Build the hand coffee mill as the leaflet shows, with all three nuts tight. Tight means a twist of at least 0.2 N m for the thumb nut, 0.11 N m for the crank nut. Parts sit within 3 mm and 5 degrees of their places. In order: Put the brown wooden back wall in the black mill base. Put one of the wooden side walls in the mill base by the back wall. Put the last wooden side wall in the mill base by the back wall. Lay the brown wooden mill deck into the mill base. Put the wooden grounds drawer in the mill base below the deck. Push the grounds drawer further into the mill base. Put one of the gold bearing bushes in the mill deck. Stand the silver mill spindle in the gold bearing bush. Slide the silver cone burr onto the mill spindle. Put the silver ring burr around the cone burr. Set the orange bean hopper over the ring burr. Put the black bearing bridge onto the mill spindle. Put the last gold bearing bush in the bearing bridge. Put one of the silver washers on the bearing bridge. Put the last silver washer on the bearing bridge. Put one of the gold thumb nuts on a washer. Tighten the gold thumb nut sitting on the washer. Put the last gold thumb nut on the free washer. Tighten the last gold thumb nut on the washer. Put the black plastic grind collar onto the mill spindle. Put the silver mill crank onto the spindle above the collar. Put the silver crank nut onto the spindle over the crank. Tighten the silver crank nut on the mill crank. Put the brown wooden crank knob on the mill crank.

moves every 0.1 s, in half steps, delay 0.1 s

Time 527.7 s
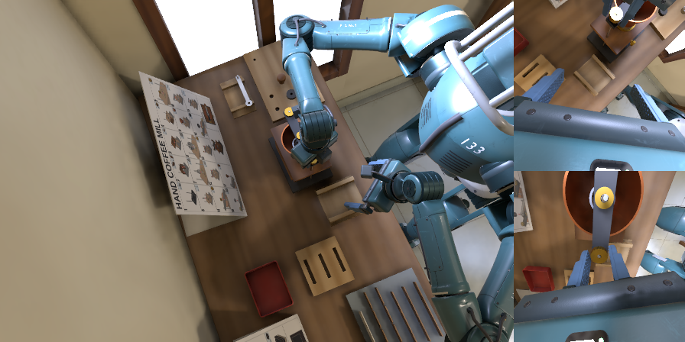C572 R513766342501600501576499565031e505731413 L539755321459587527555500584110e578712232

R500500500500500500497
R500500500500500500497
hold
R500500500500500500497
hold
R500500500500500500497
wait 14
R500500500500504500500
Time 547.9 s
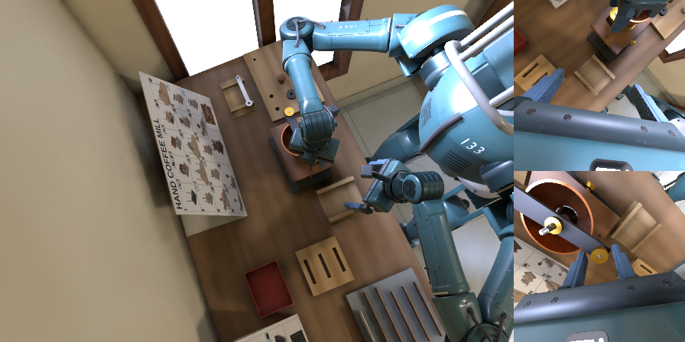C572 R513766341501600499597499474041e505733413 L539755321459587527555500584110e578712232

R500500500500438500500
R500500500500438500500
R500500500500440500500
R500500500500440500500
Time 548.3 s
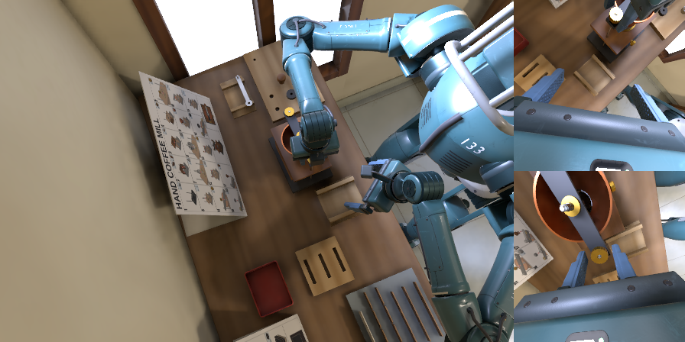C572 R513766341501600500598499521041e505732413 L539755321459587527555500584110e578712232

R500500500500438500500
R500500500500444500500
R500500500502468499500
hold
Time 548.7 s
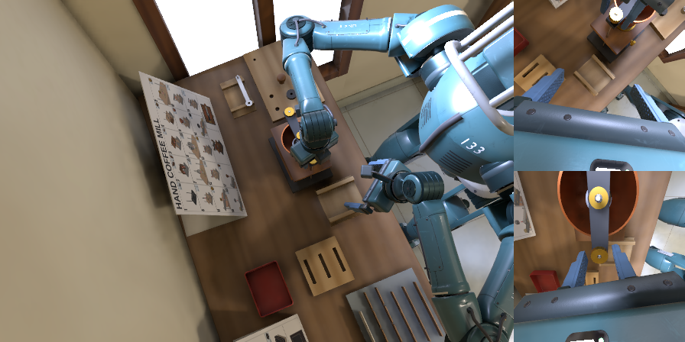C572 R513766342501600500579499561041e505732413 L539755321459587527555500584110e578712232

hold
hold
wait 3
R500500500500500500497
hold
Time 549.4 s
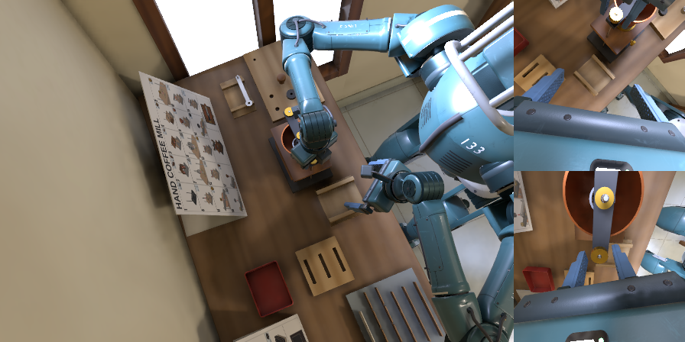C572 R513766342501600501577499564041e505732413 L539755321459587527555500584110e578712232

R500500500500500500497
hold
R500500500500500500497
hold
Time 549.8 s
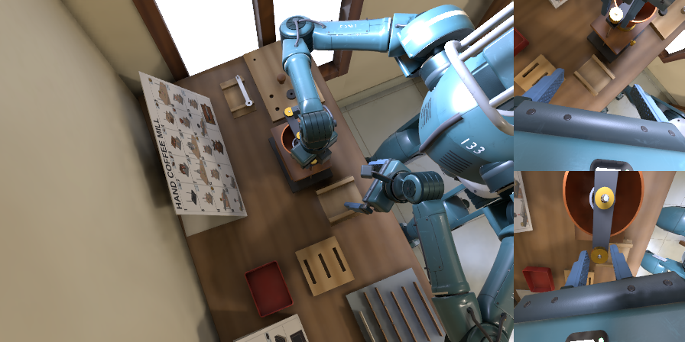C572 R513766342501600501577499564032e505732413 L539755321459587527555500584110e578712232

R500500500500500500497
hold
R500500500500500500497
hold
